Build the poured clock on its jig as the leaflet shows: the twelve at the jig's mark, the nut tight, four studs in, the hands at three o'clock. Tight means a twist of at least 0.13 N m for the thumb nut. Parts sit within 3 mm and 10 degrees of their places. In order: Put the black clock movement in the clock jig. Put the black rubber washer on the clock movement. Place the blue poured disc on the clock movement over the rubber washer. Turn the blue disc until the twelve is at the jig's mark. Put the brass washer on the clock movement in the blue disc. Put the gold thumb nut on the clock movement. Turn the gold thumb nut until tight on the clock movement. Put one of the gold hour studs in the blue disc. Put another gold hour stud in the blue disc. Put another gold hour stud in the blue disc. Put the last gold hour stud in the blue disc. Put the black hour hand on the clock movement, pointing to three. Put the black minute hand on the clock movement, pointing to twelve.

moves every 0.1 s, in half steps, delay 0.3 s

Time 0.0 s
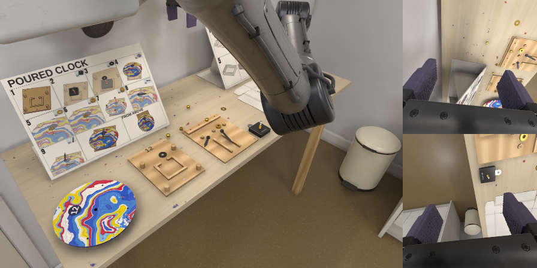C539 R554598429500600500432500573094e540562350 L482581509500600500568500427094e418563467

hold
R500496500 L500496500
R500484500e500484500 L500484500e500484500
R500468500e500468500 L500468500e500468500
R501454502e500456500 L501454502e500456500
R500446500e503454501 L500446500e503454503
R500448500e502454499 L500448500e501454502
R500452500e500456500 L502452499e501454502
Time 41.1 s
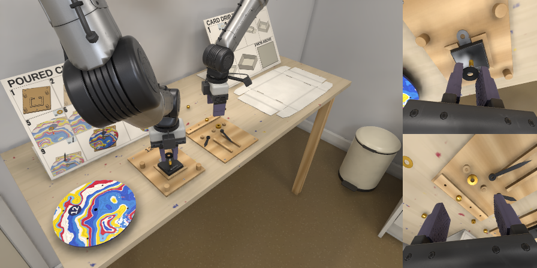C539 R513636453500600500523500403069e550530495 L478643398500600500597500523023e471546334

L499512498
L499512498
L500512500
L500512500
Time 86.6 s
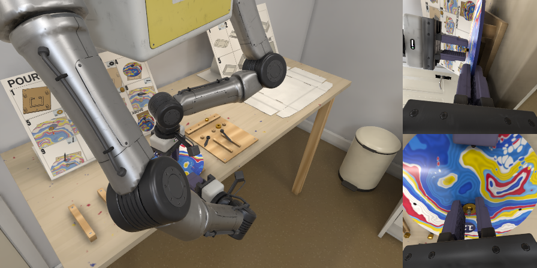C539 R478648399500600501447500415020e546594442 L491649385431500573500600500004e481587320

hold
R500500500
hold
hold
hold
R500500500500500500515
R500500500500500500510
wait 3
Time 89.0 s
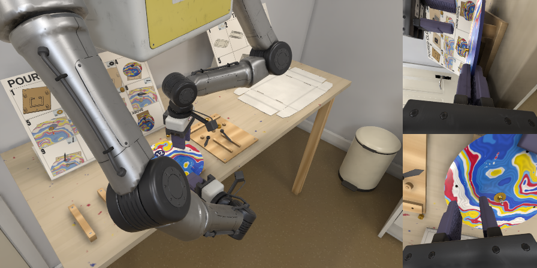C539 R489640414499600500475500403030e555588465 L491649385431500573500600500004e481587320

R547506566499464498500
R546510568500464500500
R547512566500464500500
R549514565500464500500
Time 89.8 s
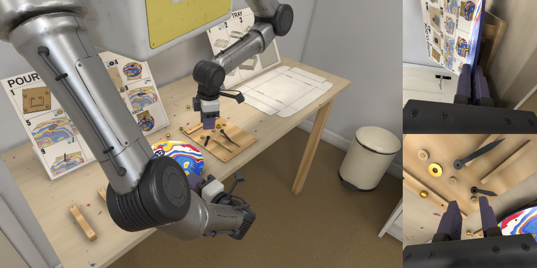C539 R510644443500600500529500404030e561568500 L491649385431500573500600500004e481587320

R520520527500482500500
R508514510500492500500
hold
hold
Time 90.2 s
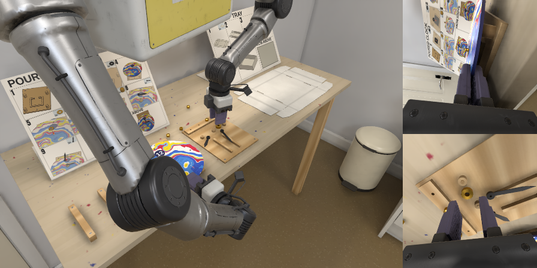C539 R517648452500600499547500411030e561561507 L491649385431500573500600500004e481587320

hold
R502510499
R504520499e493510498
R504526499
R500522500
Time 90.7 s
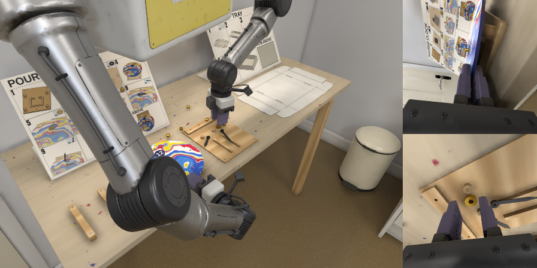C539 R517649452500600500547500412030e560561507 L491649385431500573500600500004e481587320

R500518500
R498514501
hold
hold
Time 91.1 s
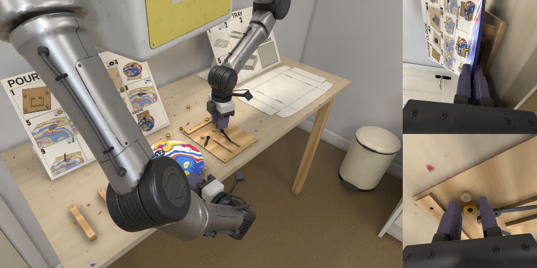C539 R517654452500600500547500412030e559563507 L491649385431500573500600500004e481587320

hold
R501500502500498500470
hold
R500500500
hold
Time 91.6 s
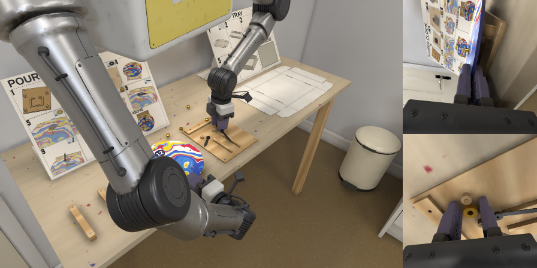C539 R517655452500600500548500412030e559564506 L491649385431500573500600500004e481587320

hold
hold
hold
hold
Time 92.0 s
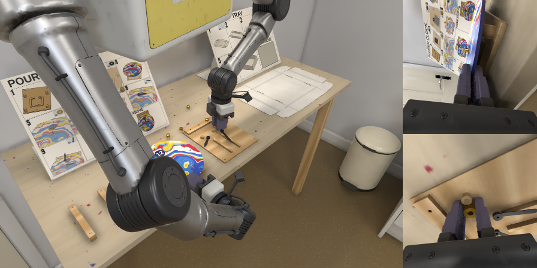C539 R517655452500600500548500412019e559564506 L491649385431500573500600500004e481587320

R499478498500498500500
R492456490500490500500
R473448467500470500500
R453456440500450500500
R439464420500440500500
R435470413500436500500
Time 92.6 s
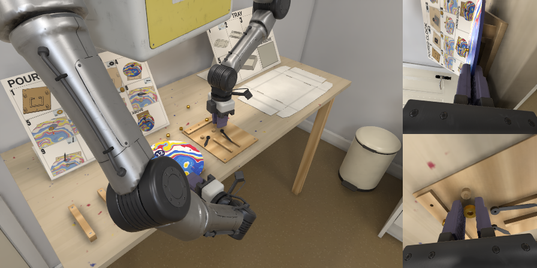C539 R515648450500600500556500417019e559563507 L491649385431500573500600500004e481587320

R435474413501436502500
R433476416501436502500
R433478416500436500500e417582441
R433480416499436498500
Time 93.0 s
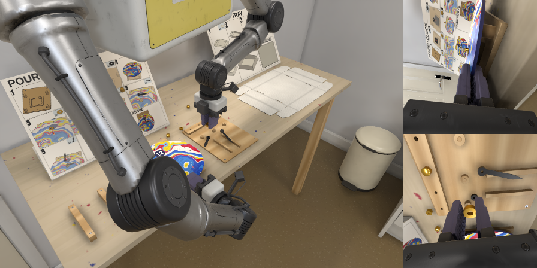C539 R503641433500600500586500449019e550579497 L491649385431500573500600500004e481587320

R433484416500436500500
R435490415500438500500
R437498419500440500500
R442506427500444500500
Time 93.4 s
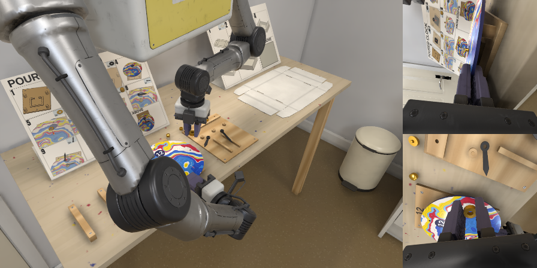C539 R490637418500600500599500487019e533595484 L491649385431500573500600500004e481587320

R464518453500462500500
R486526479497482499500
R499522498
R501512502500500500500
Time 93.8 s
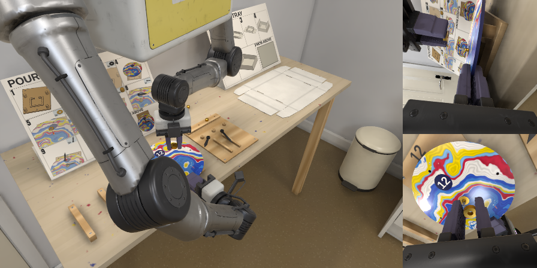C539 R477638401500600500595500530019e515602473 L491649385431500573500600500004e481587320

hold
R500502500
hold
hold
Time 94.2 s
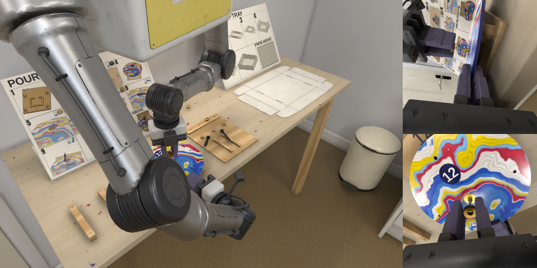C539 R477641400500600500595500532019e514602473 L491649385431500573500600500004e481587320

hold
R501504502
R501508502
R501510502
R500508500
R500508500
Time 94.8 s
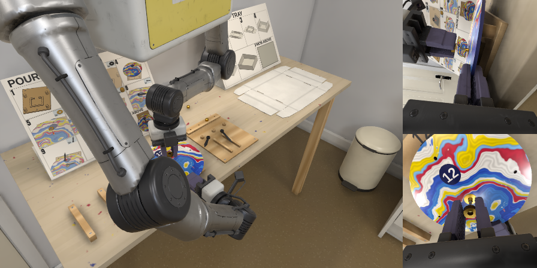C539 R477642401500600500595500532019e514602473 L491649385431500573500600500004e481587320

R500510500
R498510501
R498510501
R500510500
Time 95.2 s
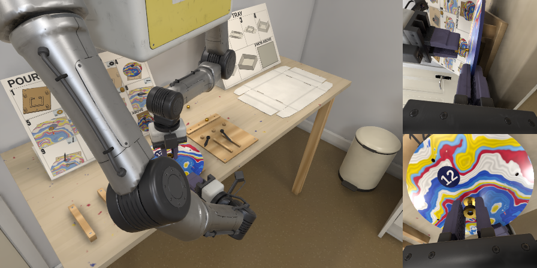C539 R477644401500600500595500531019e514602473 L491649385431500573500600500004e481587320

R502510499
R500508500
R500506500
R498506501
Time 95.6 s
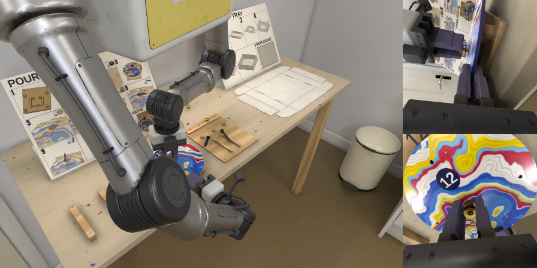C539 R477646401500600500595500531019e514602473 L491649385431500573500600500004e481587320

R501508502
hold
hold
R499502503500500500515
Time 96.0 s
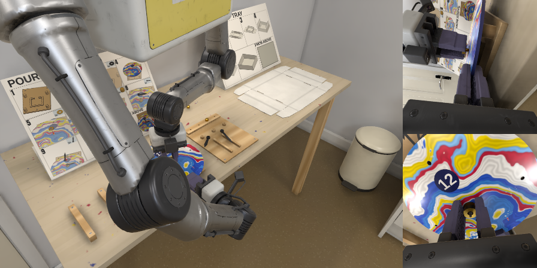C539 R477647401500600500595500532019e514602473 L491649385431500573500600500004e481587320

R499502503500500500510
hold
hold
R499498498
R501496496
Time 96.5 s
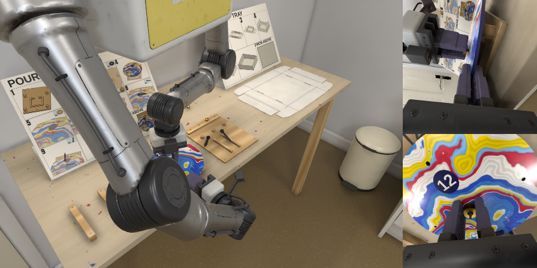C539 R477648401500600500595500532030e514602474 L491649385431500573500600500004e481587320

R504496492500494500500
R502498495500462500500
R499498498500426500500
R496500501500406500500
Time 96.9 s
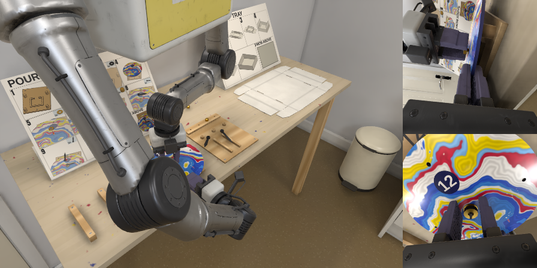C539 R477647400500600499595500532029e514602473 L491649385431500573500600500004e481587320

R500500500500400500500
R502500499500400500500
R500500500500408500500
R499500498499442498500
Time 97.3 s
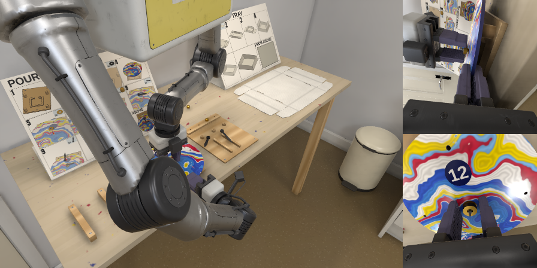C539 R477647400500600500567500574029e501602478 L491649385431500573500600500004e481587320

R500500500499476498500
hold
R501500502500500500471
R500500500500502500500
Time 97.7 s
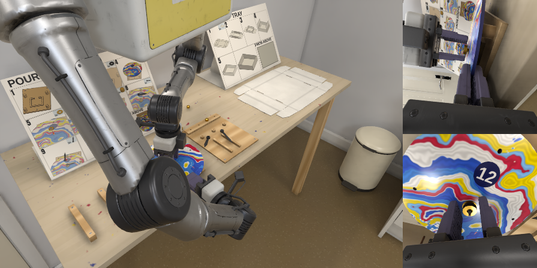C539 R477647399500600500520500598029e490600480 L491649385431500573500600500004e481587320

hold
hold
hold
hold
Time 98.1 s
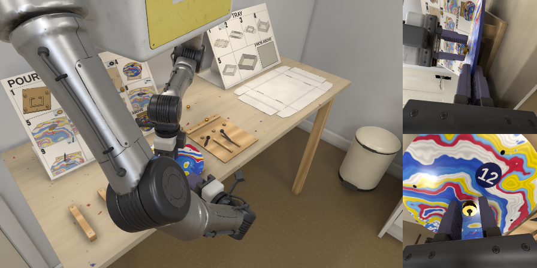C539 R477647399501600500520500598021e490600480 L491649385431500573500600500004e481587320

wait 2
R500500500500546500500
R500500500500592500500
R500500500500614500500
R500500500501616502500
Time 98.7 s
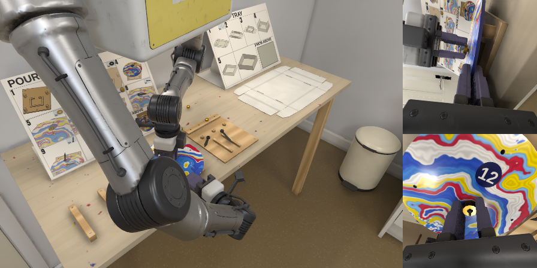C539 R477647399501600500522500598020e492600480 L491649385431500573500600500004e481587320

R500500500501616502500
R500500500500618500500
R500500500500616500500
R500500500500618500500
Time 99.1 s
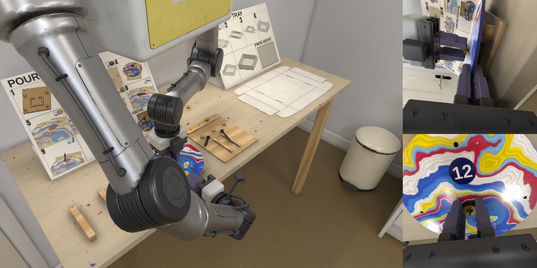C539 R478647400500600500590500544019e512602474 L491649385431500573500600500004e481587320

R500500500500618500500
R498500501500618500500
R498500501500616500500e565482438
R500500500500616500500
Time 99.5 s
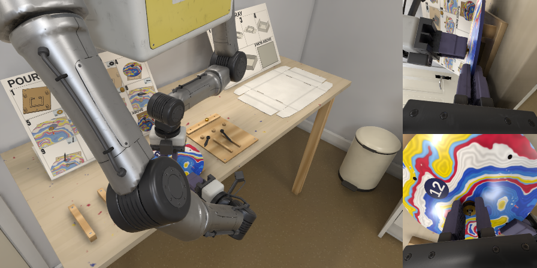C539 R478647400500600499593500464019e529601463 L491649385431500573500600500004e481587320

R498500501500616500500
R498500501500618500500
R498500501500616500500e549468423
R498500501500616500500
